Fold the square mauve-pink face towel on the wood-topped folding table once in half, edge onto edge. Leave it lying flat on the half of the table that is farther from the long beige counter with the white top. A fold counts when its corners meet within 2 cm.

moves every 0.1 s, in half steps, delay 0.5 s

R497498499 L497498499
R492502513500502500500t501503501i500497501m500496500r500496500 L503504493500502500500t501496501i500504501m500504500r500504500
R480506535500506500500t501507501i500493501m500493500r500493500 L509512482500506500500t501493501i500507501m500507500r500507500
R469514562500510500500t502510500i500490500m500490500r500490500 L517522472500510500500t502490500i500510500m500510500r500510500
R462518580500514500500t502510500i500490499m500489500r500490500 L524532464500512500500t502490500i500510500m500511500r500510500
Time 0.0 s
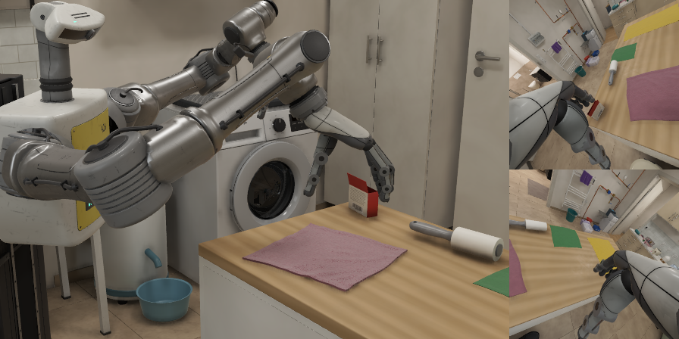C517 R540594525500600500599500488103t509490633i525612635m507613635r489613631e458572468 L520593665500600500401500513103t509510633i525388635m506387635r489387631e467579742

R457524594500516500500t501509499i500491499m500489500r500489500 L527540461499514498500t502490500i500510500m500511500r500511500
R453528599500518500500t501509500i500491500m500489500r500489500 L525546459499514498500t502491500i500510500m500511500r500511500
R451534600500518500500t502510500i500490500m500490500r500489500 L523550463499514498500t502490500i500510500m500510500r500511500
R450536598500516500500t502510500i500490500m500490500r500490500e552474567 L522554464500516500500t502490500i500510500m500511500r500510500
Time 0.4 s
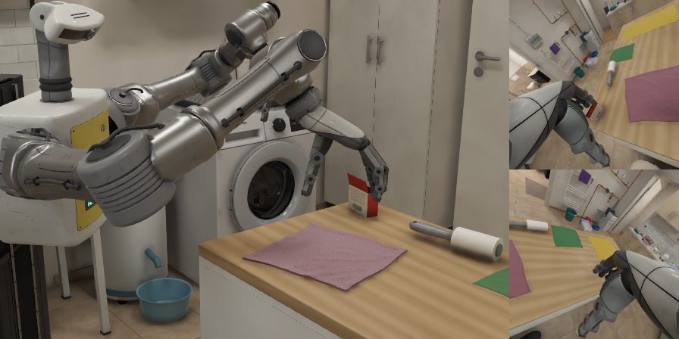C517 R538595530500600500599500485095t510495634i525606636m507607635r489608631e459572469 L522595662500600500401500515095t510504634i525394636m506393635r489392631e468580741

R452540597500516500500t502511500i500490500m500489500r500490500e544450574 L521556467499516498500t502490500i500510500m500511500r500510500
R454542593501518502500t502510500i500490500m500489500r500489500e542442580 L518558469499516498500t502490500i500510500m500511500r500511500
R454550593501518502500t502510500i500494500m500495500r500495500e544452591 L516560473499516498500t501491500i500506499m500505500r500505500
R456554589500516500500t500502500i500495500m500495500r500495500e541456598 L515564476499514498500t500498500i500506500m500505500r500505500
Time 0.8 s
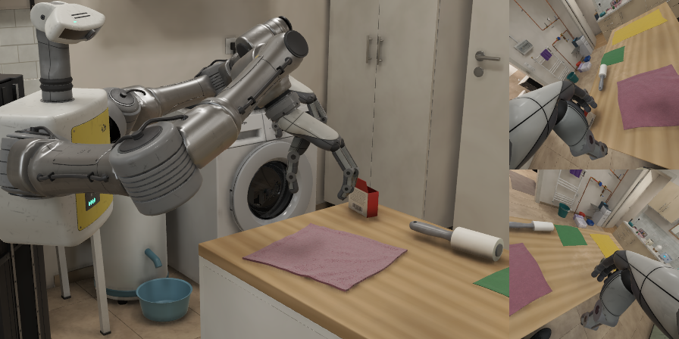C517 R530601549501600500596500473069t512507634i525594635m506593635r489593631e468571477 L528603654500600500403500525068t512492634i525407636m506407635r489407631e475585737

R457562587500516500500t500502500i500496500e542472602 L513566477500514500500t500498500i500503500r500503500
R459566583501518502500t500499500i500499500m500499500e541484608 L511564481500516500500t500497500i500502500m500501500
R460574577501518502500t501511498i500494499m500497499e539502609 L509564482499516498500t501483497i499509498m500505499
R464580572500518500500t500500501i500499500m500499500e533506610 L508566483499516498500t500499500i500501500m500501500
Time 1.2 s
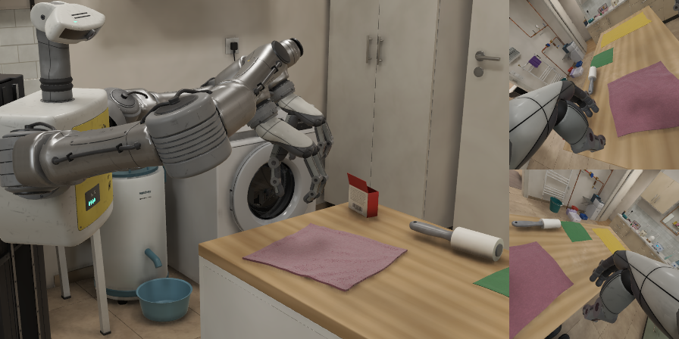C517 R521610569500600500592500461043t514520634i525581635m506580635r489580631e478563491 L532615648500600500407500536043t514479634i525420636m506421635r489420631e479593733

R469580562500516500500t500502500i500499500e527518602 L506564484499514498500t500503500i500498500
R474576551500514500500t501512497i499493498m500496499e525534587 L506558487499512498500
R477568537501512502500t500499500i500501500m500501500e521544563 L503548491499510498500m500499500
R483556526503510501500t499496501m500501500 L502538492500510500500m500499500
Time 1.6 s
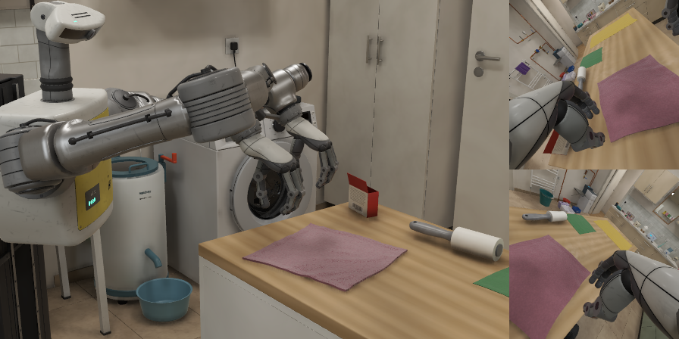C517 R513623587500600500587500450037t514523634i525577635m506577635r489577631e486556512 L535629644499600500411499546035t514475634i525424635m506424635r489423631e480602732

R490536514502506499500 L498524494
R493516504
hold
hold
